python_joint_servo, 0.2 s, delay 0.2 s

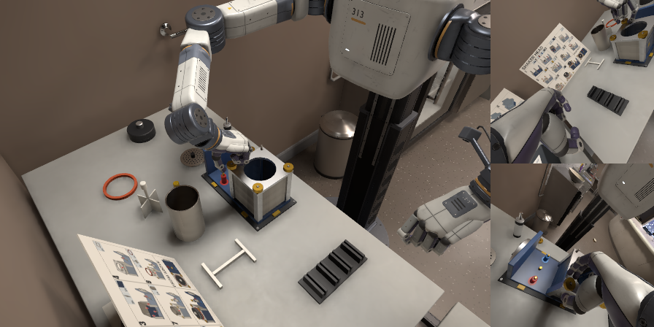R joints 85 20 -97 67 120 -102 -124, 519 -103 1031, 0 -1 -100, -99 14 0, 36, tips 15 21 124, 24 73 125, 6 72 125, -10 40 66, -21 40 59. L joints 84 94 -87 125 87 -50 4, 433 355 1098, 0 0 -100, -88 48 0, 20, tips 17 -23 106, 17 -72 108, 6 -44 74, -10 -40 66, -22 -39 59. Torso joints 808. Base. Camera 907 404 1678, -46 -53 -71, -73 68 -3
right.servo_j([1.490, 0.341, -1.694, 1.162, 2.087, -1.779, -2.163])
right.gripper.move(0.036)
right.move_thumb(0.015, 0.021, 0.124)
right.move_index(0.024, 0.073, 0.125)
right.move_middle(0.006, 0.072, 0.125)
right.move_ring(-0.010, 0.040, 0.066)
right.move_little(-0.021, 0.040, 0.059)
left.servo_j([1.462, 1.645, -1.519, 2.188, 1.510, -0.878, 0.062])
left.gripper.move(0.020)
left.move_thumb(0.017, -0.023, 0.106)
left.move_index(0.017, -0.072, 0.108)
left.move_middle(0.006, -0.044, 0.074)
left.move_ring(-0.010, -0.040, 0.066)
left.move_little(-0.022, -0.039, 0.059)
torso.move(0.808)
base.move(0.000, 0.000, 0.000)

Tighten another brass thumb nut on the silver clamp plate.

right.servo_j([1.489, 0.343, -1.692, 1.165, 2.089, -1.773, -2.150])
right.gripper.move(0.026)
right.move_thumb(0.015, 0.025, 0.124)
right.move_index(0.024, 0.065, 0.125)
right.move_middle(0.006, 0.066, 0.125)
left.move_middle(0.006, -0.043, 0.073)
left.move_little(-0.021, -0.039, 0.059)
